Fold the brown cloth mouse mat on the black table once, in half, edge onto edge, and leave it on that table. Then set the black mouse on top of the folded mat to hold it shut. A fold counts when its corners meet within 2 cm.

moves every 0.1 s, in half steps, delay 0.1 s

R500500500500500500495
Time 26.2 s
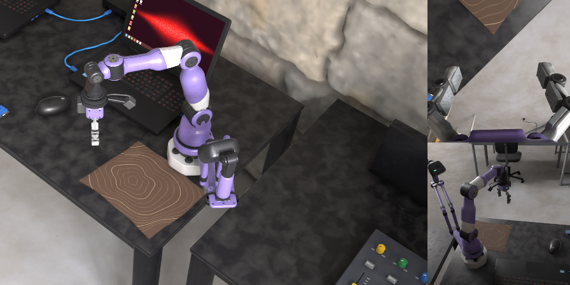C547 R458816546500600500513500401082

R515506493502494498500
R537514481502486494485
R562526470505476488500
R581538462507470486479
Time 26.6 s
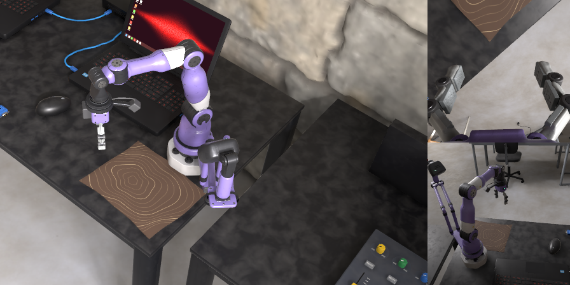C547 R466820542504600503523502403067

R589550456507466484500
R591558456509464485493
R587564458509466485500
R581568462507470484496
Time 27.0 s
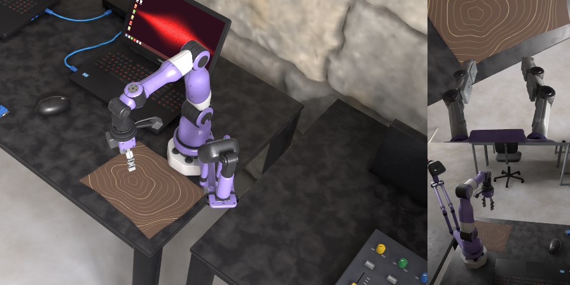C547 R485832533512598512548505412052

R573570465507474486500
R566570469507476488500
R560566472507478488500
R554562474507480490500
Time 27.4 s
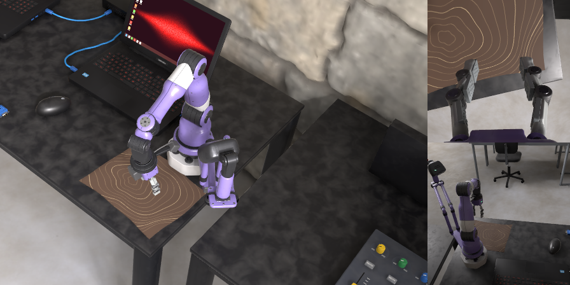C547 R500847526517596522564506423048

R550558475505482490500
R544554479505484492500
R533544482502488494500
R525532486502492494500
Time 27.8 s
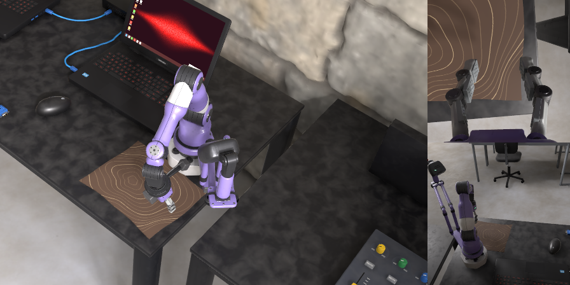C547 R510859521519594528573506432048

R515520491
R506508496500498498500
hold
hold
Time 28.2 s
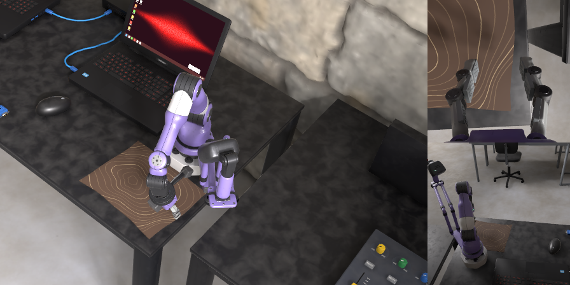C547 R512861520520593530575505434048

R500502502
R504520504498502502500
R506536506496502504500
R508538507
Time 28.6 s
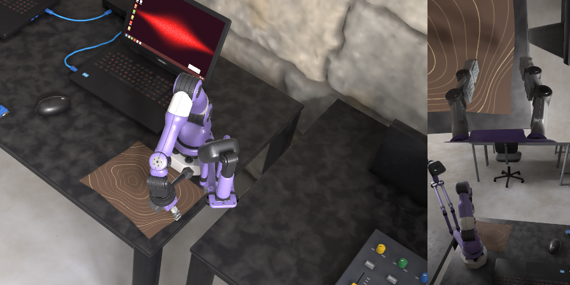C547 R512866521519594528574505433048

R508534507498500502500
R504524504
R500512502500500502493
R496504502
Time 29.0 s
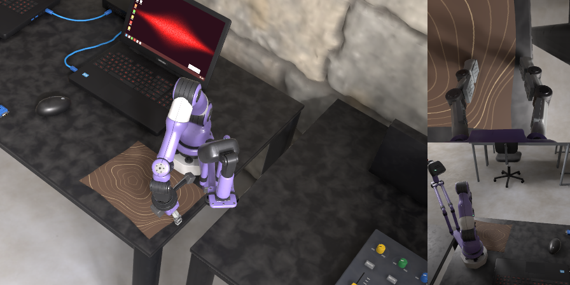C547 R513870522518594527574505433048

R494504504500502500489
hold
R498504504
hold
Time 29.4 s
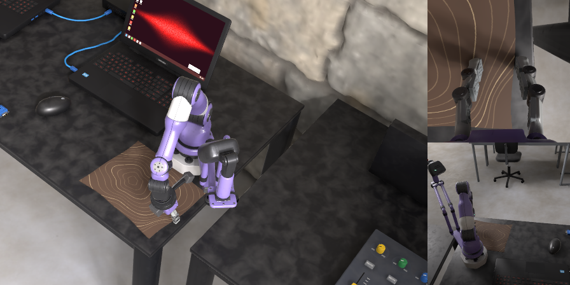C547 R513870522519595526574504433038

R498504504500500500500
R498500504491500489500
R496496506481500479496
R494494506476500474500
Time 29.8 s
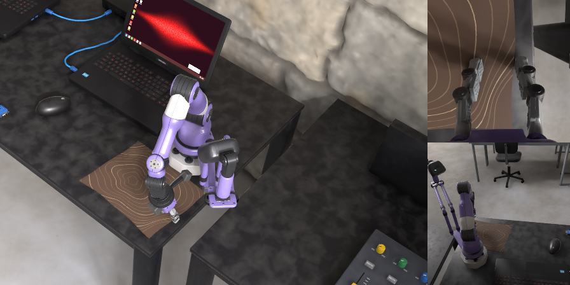C547 R512870523527594519573492433037

R494494506476500474490
R494494506479500478500
R494498506481500481492
R494500506487500487500
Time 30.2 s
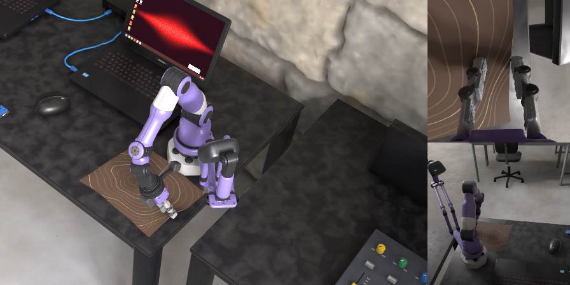C547 R511869524544590503570468436023

R496502504494500494490
R496504504502500500500
R496504504506500506492
R498502502506500506493
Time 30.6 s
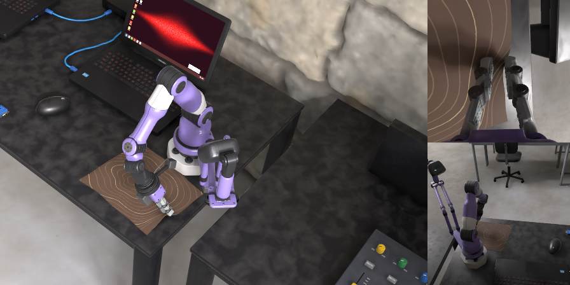C547 R510869525545589503570467436006

hold
hold
R500500500500500500495
hold
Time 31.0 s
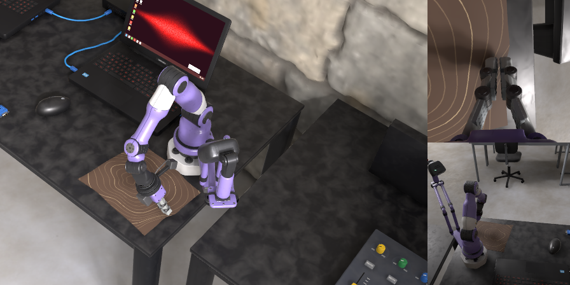C547 R510869525544590504570469436000

R500496502
R498486504502498500500
R496484504
R498492500500500502500
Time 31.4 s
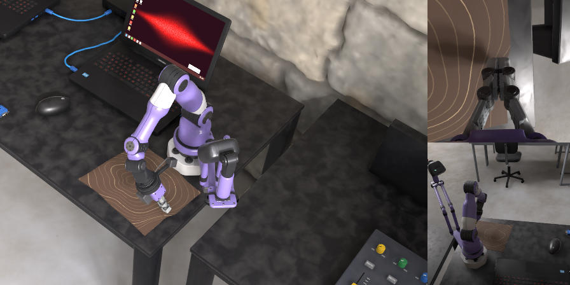C547 R509867525543590505570469436000

R500500500
hold
R500500500
R500498500500500502520
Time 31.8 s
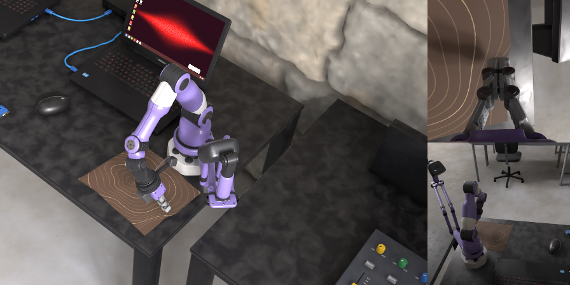C547 R509867525543590504570470436000

R500492498505500512500
R500484496508502523539
R500486494512502533500
R500490494515502537538
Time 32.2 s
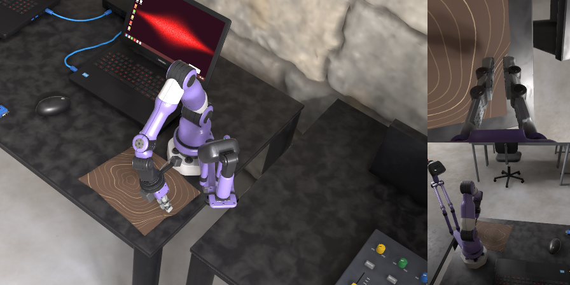C547 R509864525527596509574485434034

R500494494514502533500
R498498496508502527500
R500500498505502514500
hold
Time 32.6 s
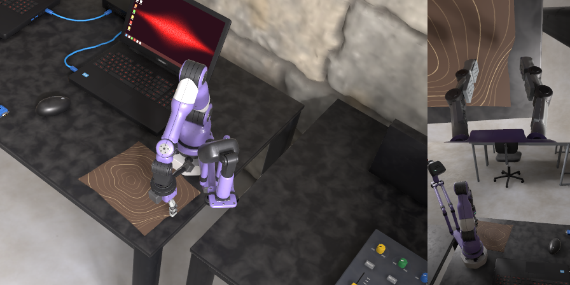C547 R509863524508598516573505432048

R500500500
hold
R498502500
R496516502498500504500
R494530504494500506500
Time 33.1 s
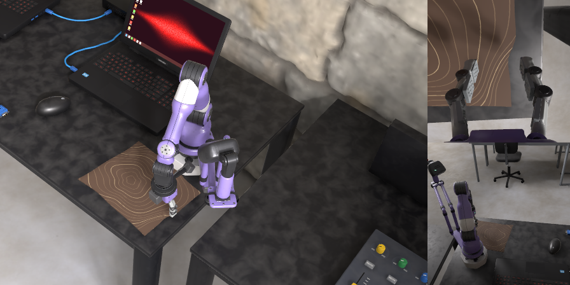C547 R509865524507598516573505432048

R494532504494498506500
R494528504494500506500
R498520504
R498510502500500500493
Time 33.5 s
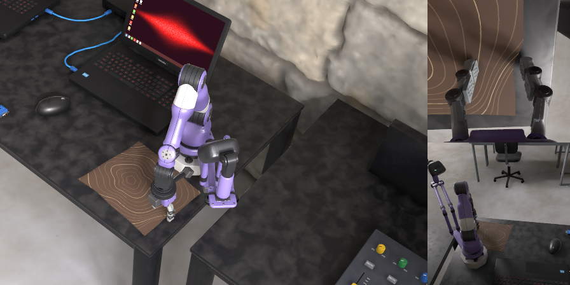C547 R508871524504599512573505432049

R496506502
R496504504500500500488
R496504504500500502500
hold
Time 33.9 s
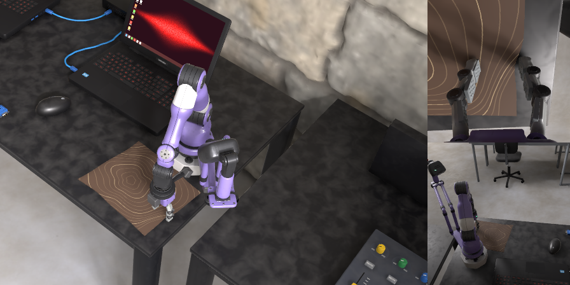C547 R507870525504599511574504432039

R500508502
R500508502500500498500
R498504504489500487500
R498500504480500476495
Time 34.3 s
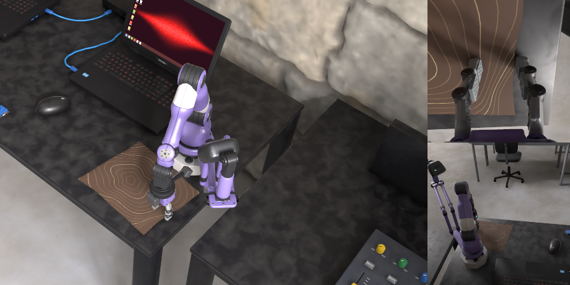C547 R507870525508599508574500432039

R496500506476500472500
R495500508474500472490
R493502508478500474500
R493504508481500479490
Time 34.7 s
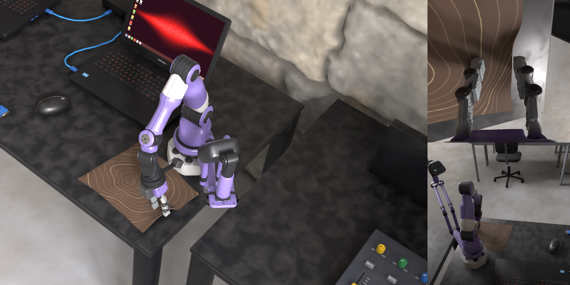C547 R505869526527596491571474435030

R496506506487500485500
R498508504493502491490
R498508504500502498490
R498506504506500504492
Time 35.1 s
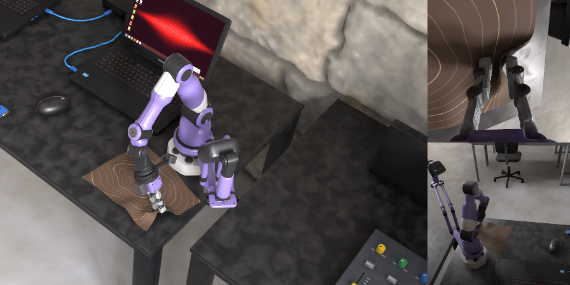C547 R504869527533593485569465436015

R500506502506500504493
hold
R500502500500500500495
hold
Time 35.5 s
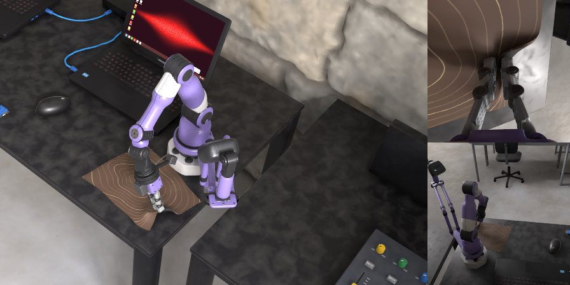C547 R504869527531594487570468436003

hold
R500498502
R498486504502500502500
R494470506504500502500
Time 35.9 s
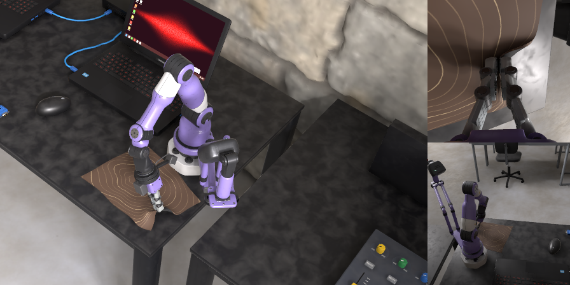C547 R504868528530595487570469435003

R487452511
R481446517
R485464513
hold
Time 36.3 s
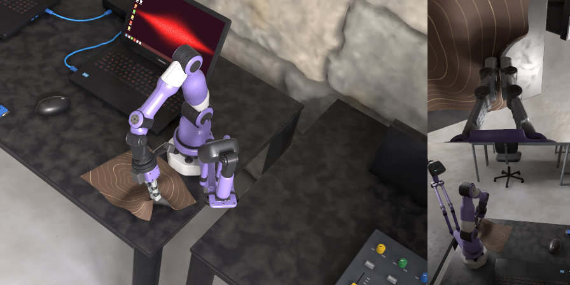C547 R501859531529595488570470435003

hold
hold
R494476506502500502500
R487452515504502504500
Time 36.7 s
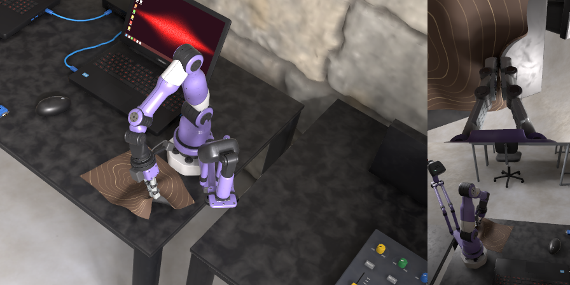C547 R500856531529595489570471435003

R474440528504504504500
R461436541504504504500
R448444552504504502500
R440460560504506500500
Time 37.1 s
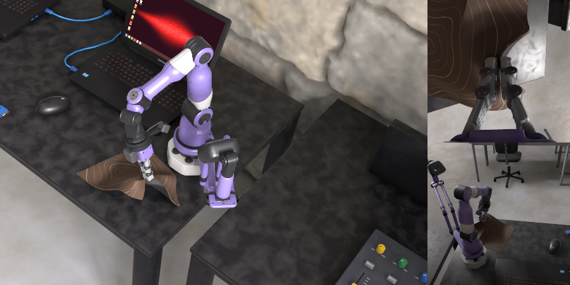C547 R492843540526596490569474432003

R433484565500508498500
R431504567498508498500
R435524566498506498500
R437540562496504496500
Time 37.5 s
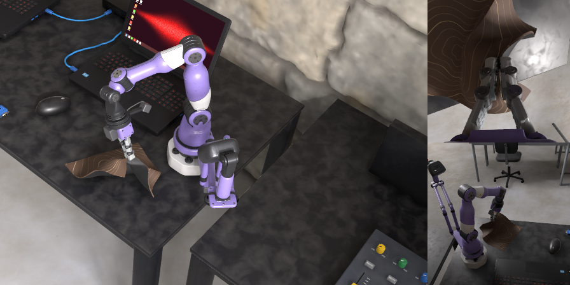C547 R477843554528595487564471429003

R442550556494504496500
R448556550496502498500
R457558543498500498500
R465558536498500498500
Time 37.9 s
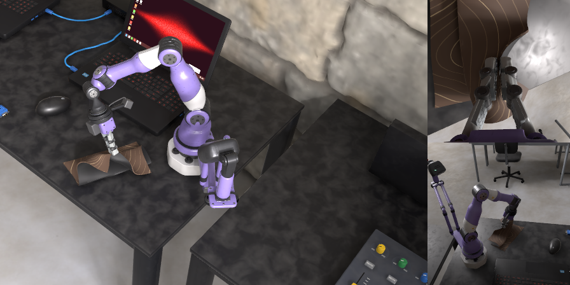C547 R466855565532593482562466430003

R476556524
R487550513
R494536506
R498522502
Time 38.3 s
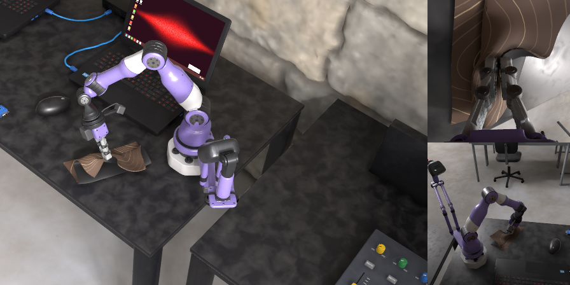C547 R462865568532593482562465430003

R500512500
hold
hold
hold
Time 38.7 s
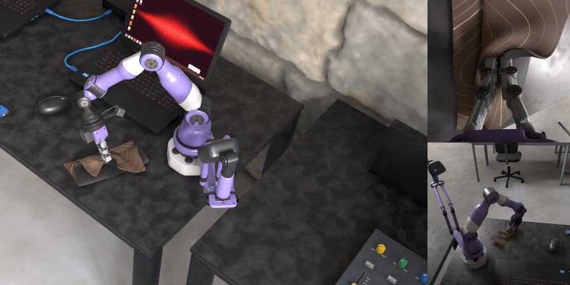C547 R462867568531593482562466430003

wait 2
R494484504498510502500
R487466509494520502500
R477452518492524503500
R466446528492524505500
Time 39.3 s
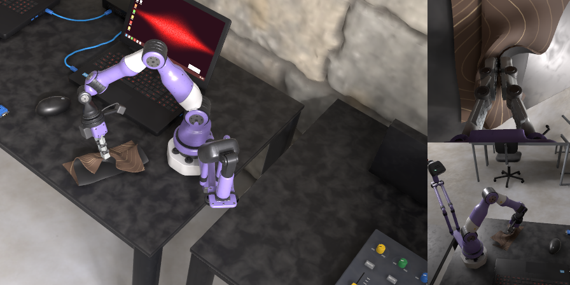C547 R460862570528593477556464425003

R455452539494518506500
R451460547498508506500
R450472549500502506500
R454482549500502506500
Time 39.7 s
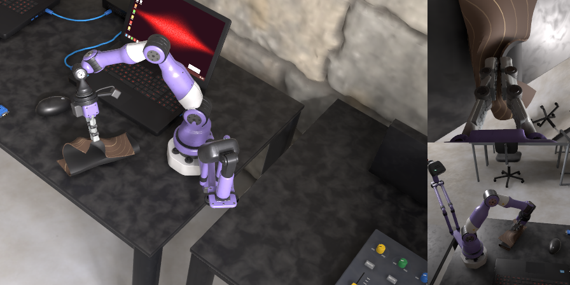C547 R450851579521593471549464421003

R465492540502502504500
R476496526
R489498513
hold
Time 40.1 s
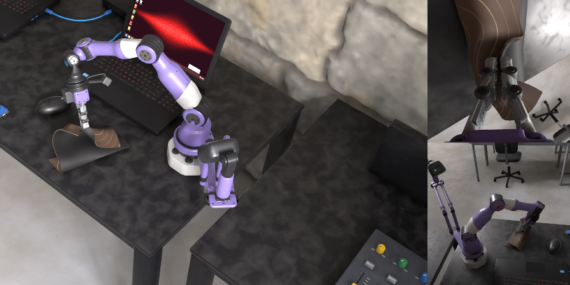C547 R444850586518594471549466420003

hold
hold
hold
hold
R500482496504498504500
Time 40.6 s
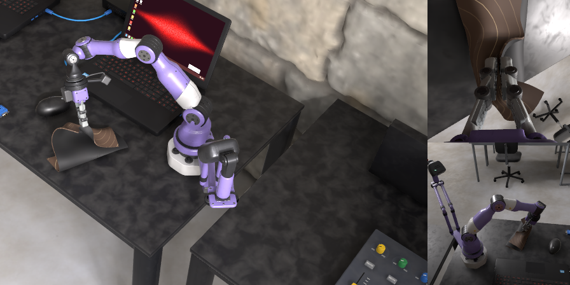C547 R444850586518594471550466420003

R501460490507494509500
R505442482513488513500
R510430475515484517500
R516428467515482515500
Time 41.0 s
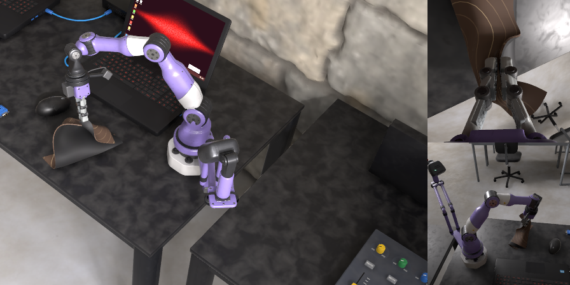C547 R445837583511598481559478422003

R521430459513478515500
R527440452511476513500
R534452446509478513500
R536468448509480511500
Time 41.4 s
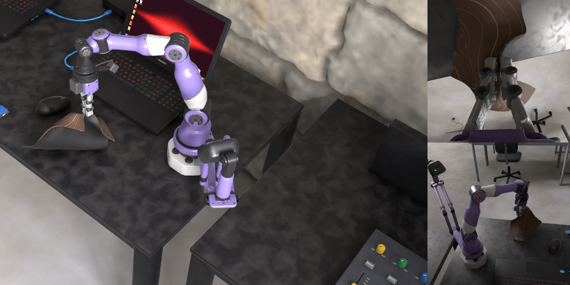C547 R451824572502600491573493432003

R535480452507482509500
R529490462506486506500
R522496475504492504500
R511500487
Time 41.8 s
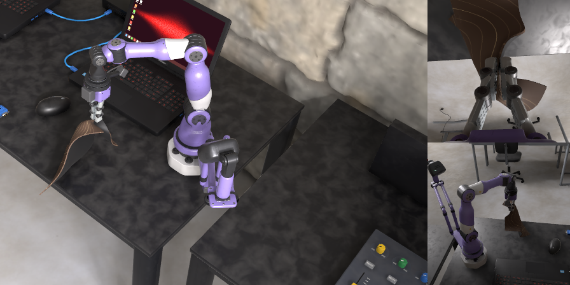C547 R457821564497600496579500439003

R502500496
hold
hold
hold
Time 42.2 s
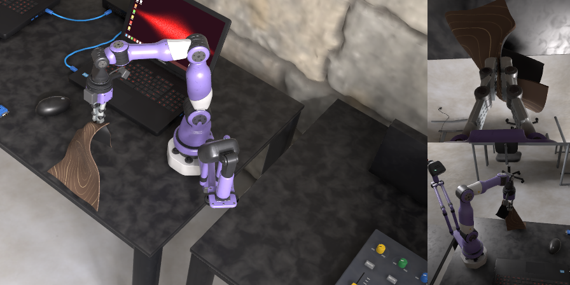C547 R458821564497600496580500439003

hold
R500500500500498500500
hold
hold
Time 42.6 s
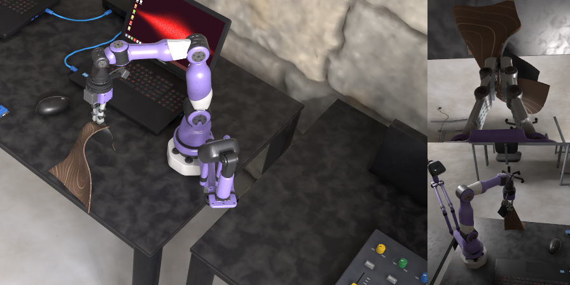C547 R458821564497600496580500440003

hold
hold
hold
hold
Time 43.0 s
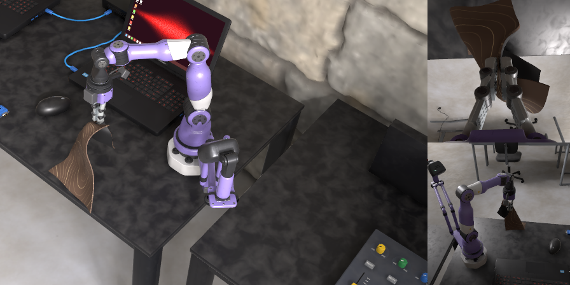C547 R458821564497600496580500440003

hold
hold
hold
hold
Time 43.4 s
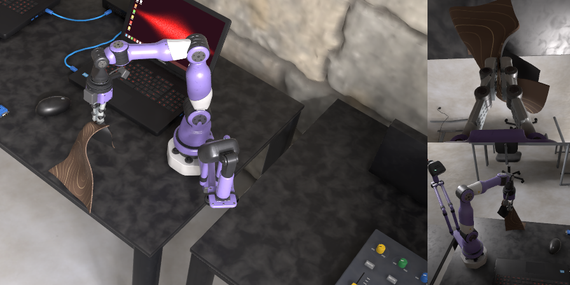C547 R458821564497600496580500440003

hold
hold
hold
hold
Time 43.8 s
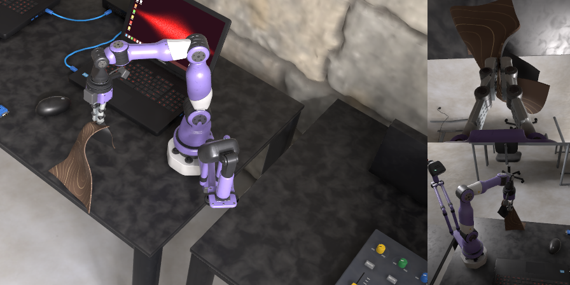C547 R458821564497600496580500440003

hold
hold
hold
hold
hold
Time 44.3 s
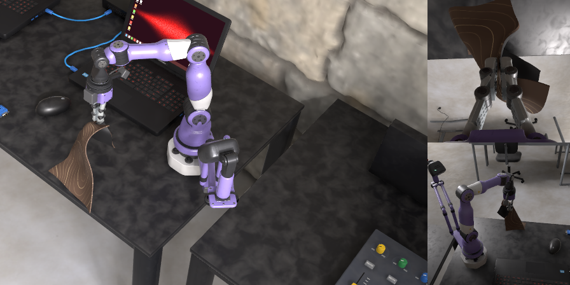C547 R458821564497600496580500440003

hold
hold
R504498506500516500500
R509496515500534500500
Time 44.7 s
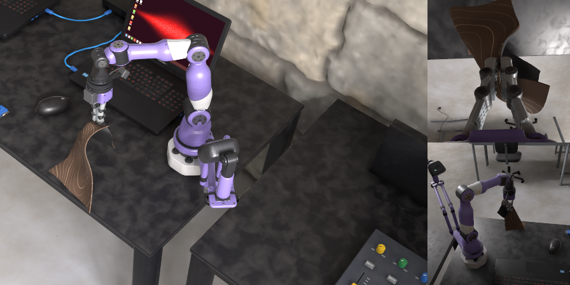C547 R458821564497600496577500436003

R515494521502548498500
R516494523502556498500
R519496519502560498500
R519498515502562496500
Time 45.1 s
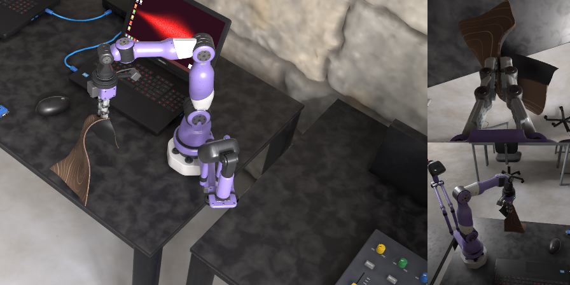C547 R462820569497600499545500411003

R519498511500562496500
R519500509500560498500
R522500508500560498500
R524502506500562498500
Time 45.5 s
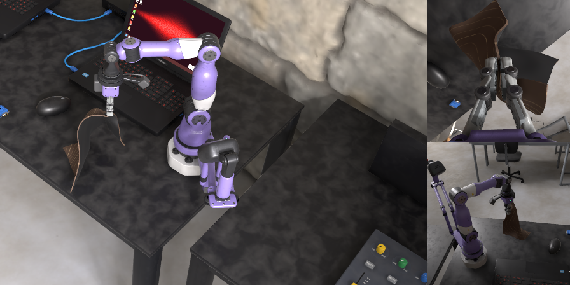C547 R466820571499600500500500400003

R526502504500558498500
R530504500500550496500
R537514483500528494500
R543524463502506494500
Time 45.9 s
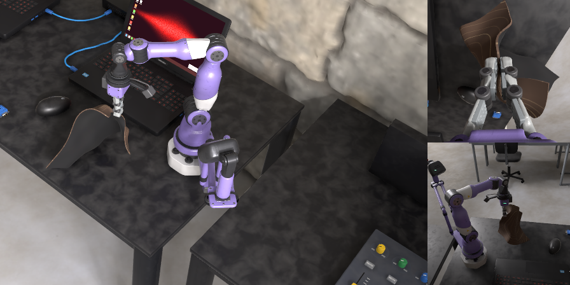C547 R473821570501600501465501406003

R543530453502496494500
R542532451500492494500
R537534453500478494500
R533534456500464494500
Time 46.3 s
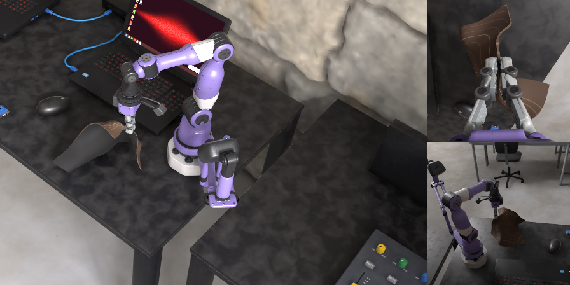C547 R482829560505600504473505404003

R529536460500462494500
R525534464500464494500
R518528471500472496500
R512520479498480498500
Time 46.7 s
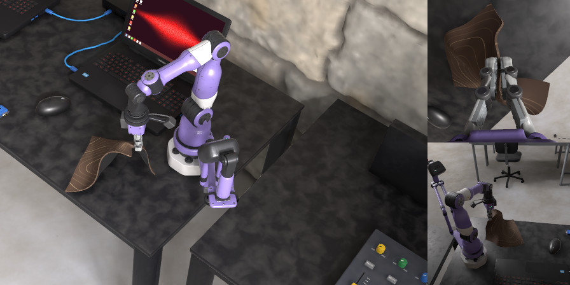C547 R488836552507600507498507400003

R507510488498488498500
hold
hold
hold
hold
